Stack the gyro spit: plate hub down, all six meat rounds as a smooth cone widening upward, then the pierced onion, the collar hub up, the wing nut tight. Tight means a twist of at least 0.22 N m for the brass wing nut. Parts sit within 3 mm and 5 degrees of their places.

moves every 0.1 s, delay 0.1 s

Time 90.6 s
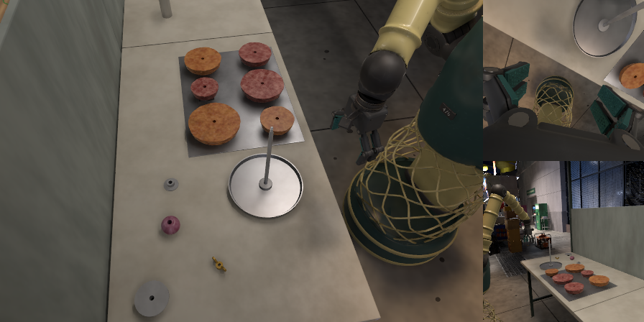C555 R571670384500600500463500593112e628551471

hold
R500498500
R500494500e500495500
R500489500e500488500
R501484500e500483499
R501480500e500480500
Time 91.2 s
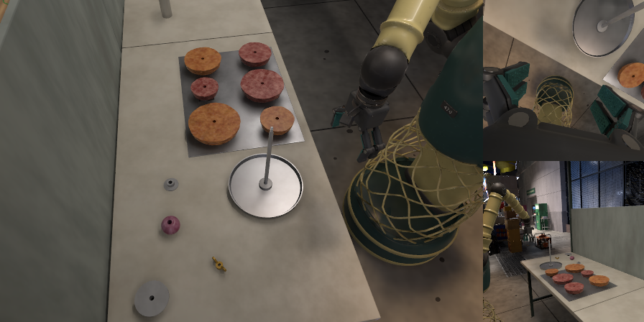C555 R570666384500600500463500593112e628548471

R500476500e501479501
R500474500e501478502
R500476500e501479501
R500480500e500480500
R500481499e500480499
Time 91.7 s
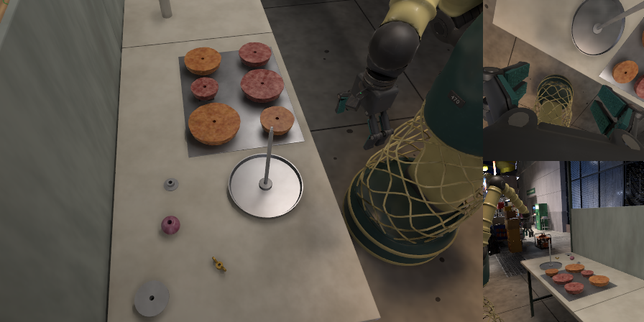C555 R570653384500600500463500593112e628537472

R501480499e500480500
R501480500e500480500
R500481500e500480500
R500479500e500480500
R500480500e500480500
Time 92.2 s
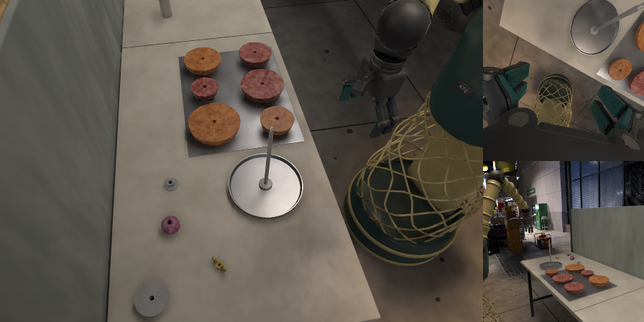C555 R570642384500600500463500593112e628526471

R500480500e500480500
R500480500e500480500
R500480500e500480500
R500481500e499480500
R501481500e499480500
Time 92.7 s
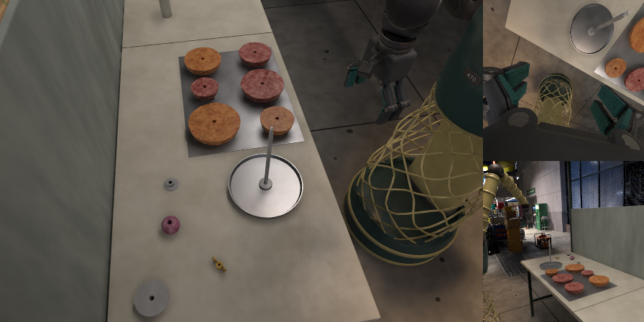C555 R570631384500600500463500593112e628515471

R501480500e500480500
R500479500e500479500
R500481500e500480499
R500483500e499481498
R500488500e498483498
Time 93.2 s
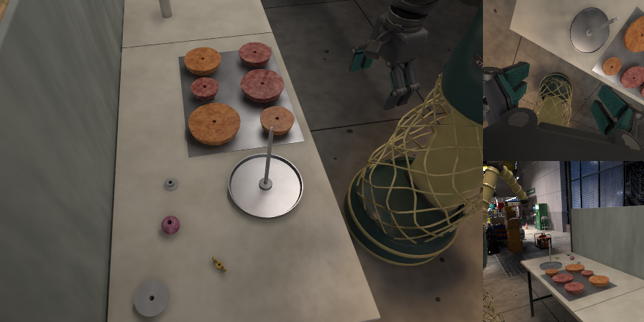C555 R571621384500600500463500593112e628504471

R500493500e498490499
hold
hold
hold
hold
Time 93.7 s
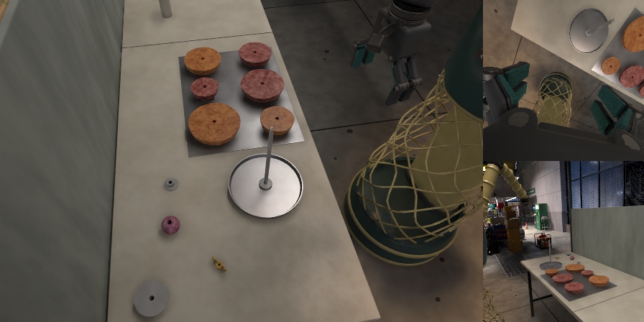C555 R570618384500600500463500593112e627499471

hold
B503500502
B512500509
B524500519
R497502497 B536501528
R498502496 B547502536
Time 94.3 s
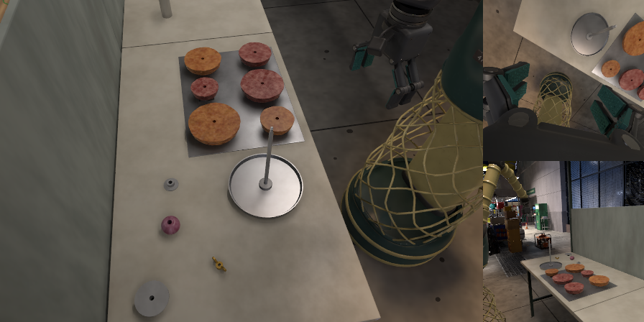C555 R568617379500600499460500592112e622499467

B553502539
B556502541
B557502543
B552502539
B545502534
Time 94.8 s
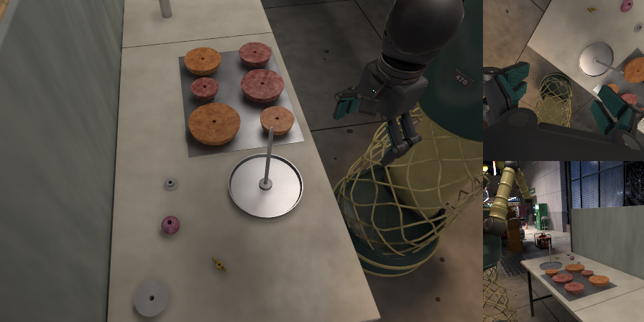C555 R555618345500600500447500585112e596499440

B535501525
B523500515
R501498503
hold
R502498503
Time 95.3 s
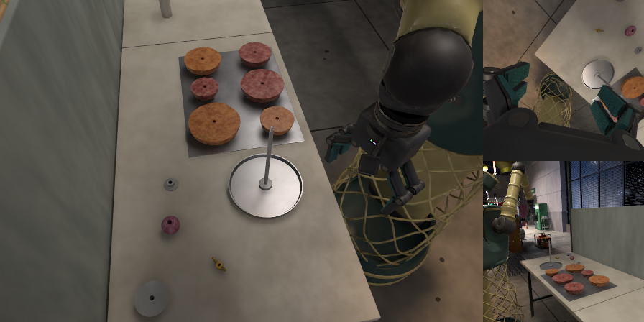C555 R550618325500600500440500580112e583499424

hold
hold
hold
hold
hold
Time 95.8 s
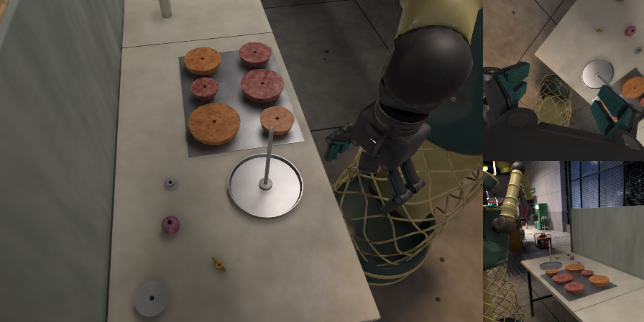C555 R550618326500600500440500580112e583499424

hold
hold
R491506499499500501500
R482514498498500503500
R471523494496500505500
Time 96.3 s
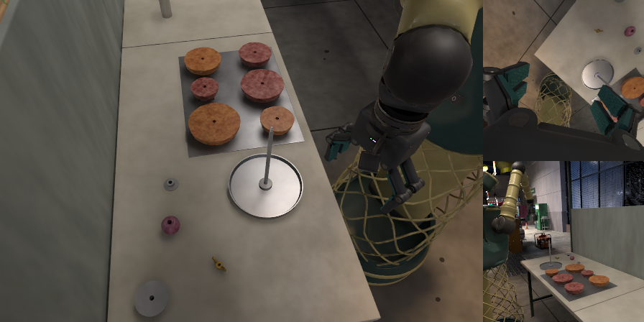C555 R549619326500600499440500580112e583499424

R463530492495500506500
R460533491495500507500
R460533491495500508500
R459533492494500508500
R458533493494500508500
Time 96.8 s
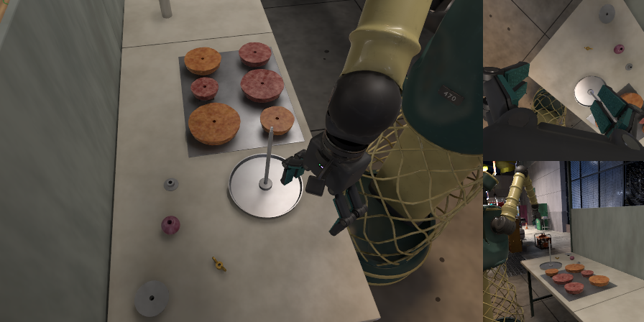C555 R530635322489599492440500580112e576506414

R457533493494500508500
R458534493494500508500
R459534494494500509500
R460534495494500509500
R459534494494500508500
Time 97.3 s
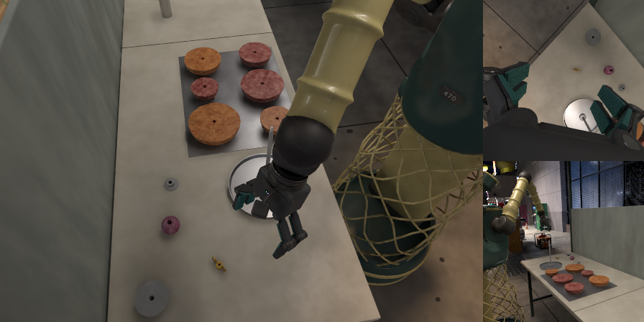C555 R507653318476595482440500580112e568516403

R459534493494500508500
R458534494494501508500
R458532494494501508500
R458532494494500508500
R458532493495500508500
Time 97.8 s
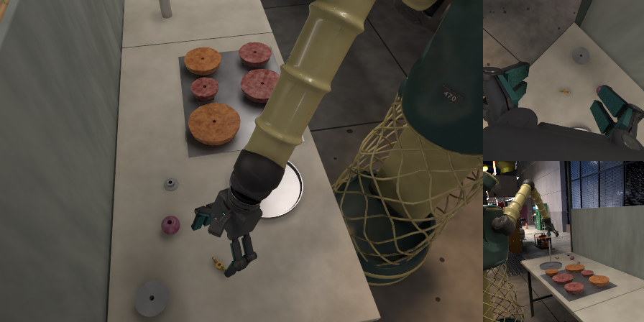C555 R484672315463589472440500580112e559531390

R459534493495500508500
R462536492495500508500
R465537493495500507500
R467538494495500506500
R468541495495500506500
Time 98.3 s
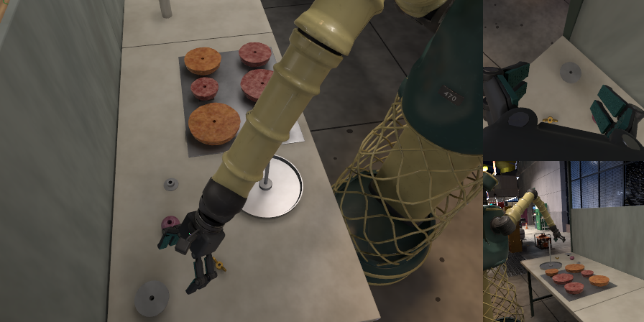C555 R462691311453581465440500580112e550552378

R469542494496500506500
R472543493496500506500e495553477
R475543493497500505500
R479539494497501504500
R482534496497501504500
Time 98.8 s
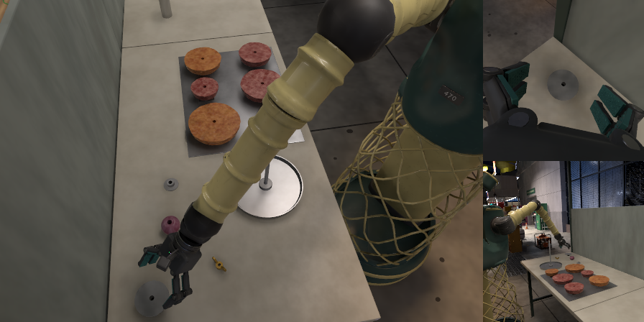C555 R446714308446574459440500580112e543579369

R488525497
R493517498
R496508499
R499503500
hold
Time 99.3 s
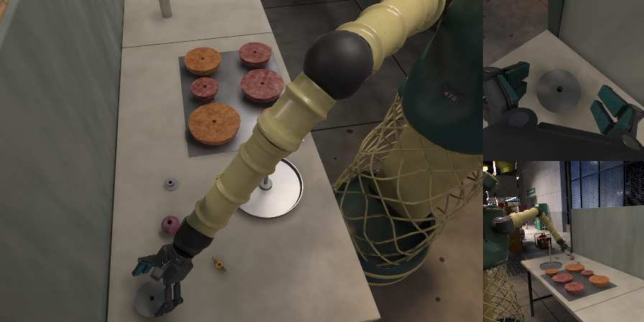C555 R440727306444571458440500580112e541594366

hold
R497505498
R495510496
R494513495
R494512495
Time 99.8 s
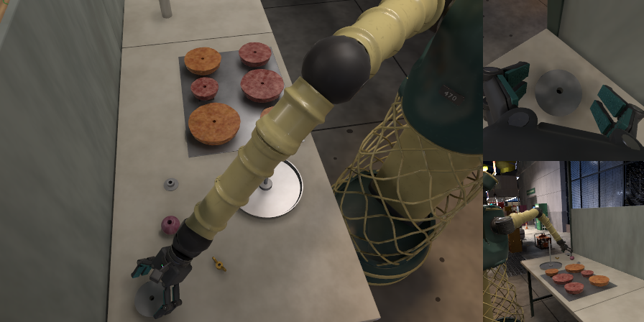C555 R438729305444571458440500580112e540597366

R495511496
R495508497
R498505499
hold
hold
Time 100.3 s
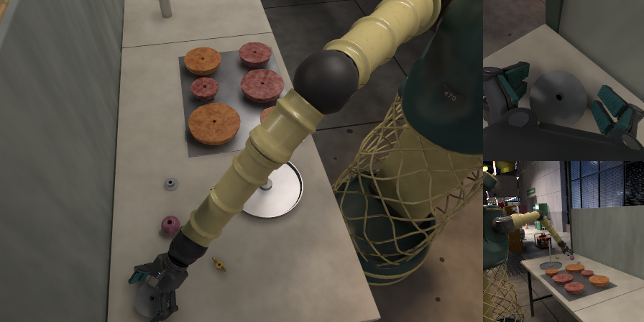C555 R436735303444571458440500580112e538603367

R500500500500500501460
R500500500500500501460
R500500500500500500460
hold
hold
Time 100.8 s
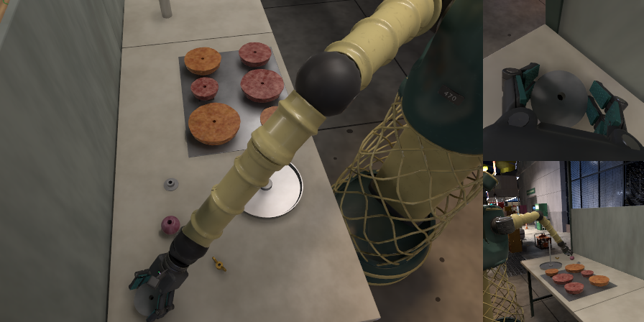C555 R436734303443571458440500580089e538604367

hold
R501489500
R502477501500499500500
R506464506500497500500
R512459514500496500500
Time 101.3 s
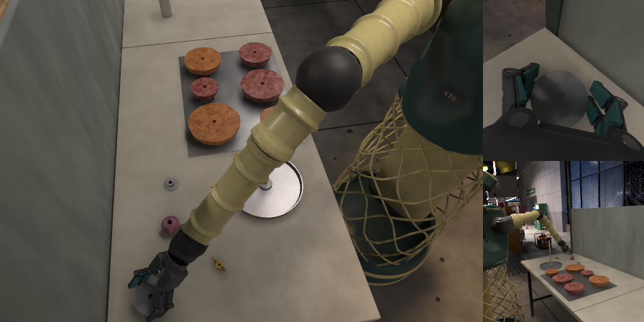C555 R436730303443571458440500580089e539599367

R519459521500493500500e498447517
R524464527500491499500e496447523
R528467530500490499500e495449526
R529468530500489499500e495452528
R528468529500489499500e495454531
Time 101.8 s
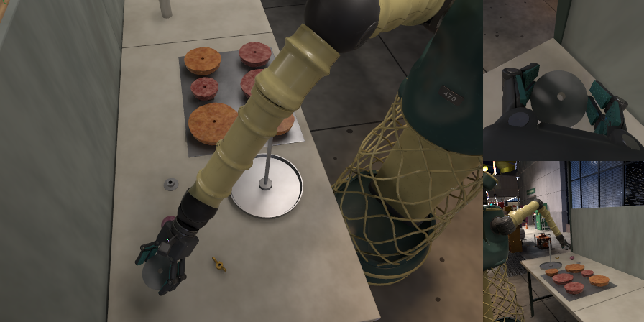C555 R447710316449570451430499571089e539572376

R527467530500489499500
R528467529500489499500
R528469529500489499500
R531470530500489500500
R533471531500489500500
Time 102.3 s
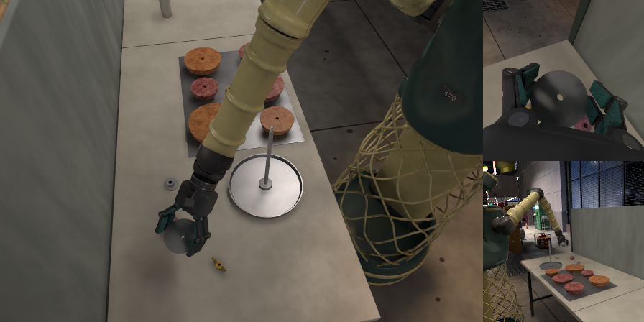C555 R462693332460570441417500556089e539548392

R532469531500489499500e504463539
R529467530500489499500e503464543
R528467532500489500500
R529469532500489500500
R530469531500489499500
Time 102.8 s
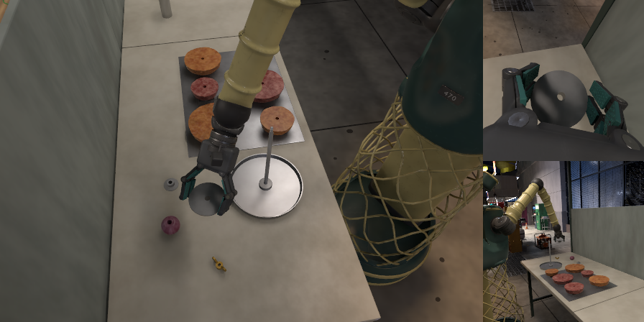C555 R478677349472570435408499539089e542528412

R530468530501489499500
R530468530500489499500
R531469531500489499500e515475546
R532474532500488500500
R534479533500487500500
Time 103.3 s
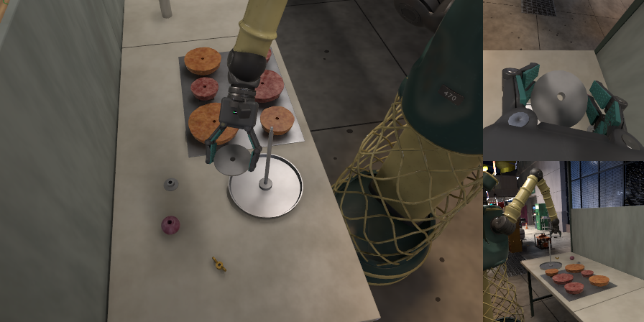C555 R495660366486571430402500520089e548512438

R536486534500487499500
R535493535501487499500
R533500532501488500500
R528505528500489500500
R520506522500492499500
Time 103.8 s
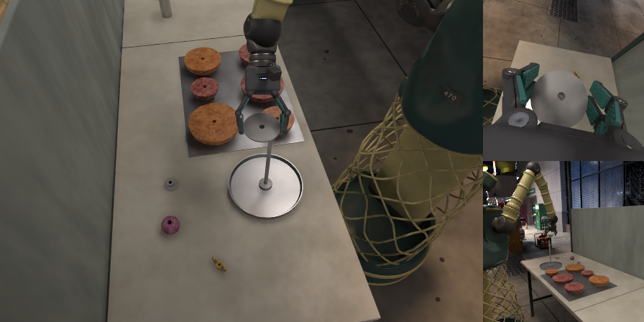C555 R513654384502571429400499497089e556504454

R513506515500495499500e497502509
R507503508e498502506
R503500502501499500500e500500501
R501499500e501499498
Re500500499
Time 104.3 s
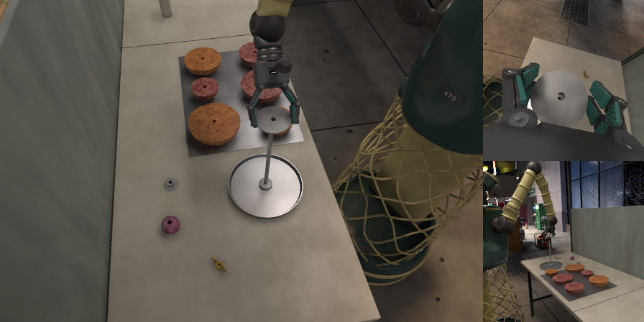C555 R520656391508571430401500488089e555505458

hold
hold
hold
R500500499
R499502499
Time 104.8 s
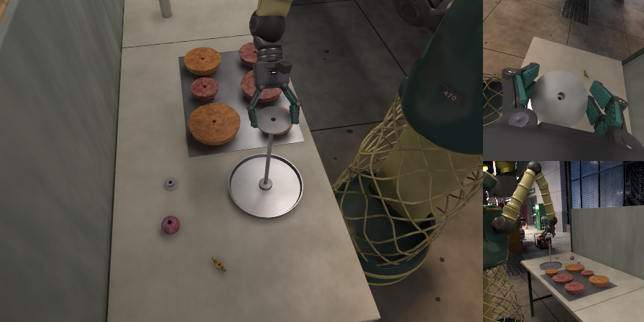C555 R520656391508571430401500488089e554505458

R498504500
R499504501
R500504501
R501504501
R501504500
